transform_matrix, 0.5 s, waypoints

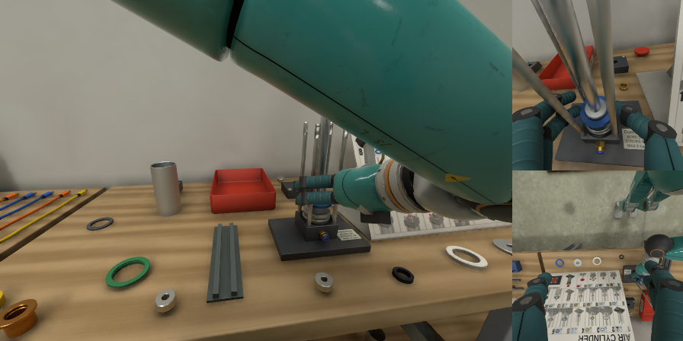R 306 -393 362, 2 0 -100, 0 100 0, 126, tips 0 -75 146, 12 74 147, -12 74 147. L 505 -178 88, 86 13 -48, 3 -98 -22, 46, tips 0 29 145, 12 -38 146, -12 -31 149. Base. Head -9 17. Camera 200 -14 240, 94 -14 -30, -15 -99 0
right matrix: -1.000 0.000 0.019 0.306 0.000 1.000 -0.003 -0.393 -0.019 -0.003 -1.000 0.362; gripper: 0.126; thumb: 0.000 -0.075 0.146; index: 0.012 0.074 0.147; middle: -0.012 0.074 0.147
left matrix: 0.501 0.028 0.865 0.505 -0.176 -0.975 0.134 -0.178 0.847 -0.219 -0.484 0.088; gripper: 0.046; thumb: 0.000 0.029 0.145; index: 0.012 -0.038 0.146; middle: -0.012 -0.031 0.149
base: 0.000 0.000 0.000
head: -0.151 0.300

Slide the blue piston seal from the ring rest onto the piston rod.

left matrix: 0.501 0.029 0.865 0.504 -0.176 -0.975 0.134 -0.178 0.847 -0.219 -0.484 0.078; gripper: 0.031; thumb: 0.000 0.022 0.144; middle: -0.012 -0.022 0.147
head: -0.153 0.300
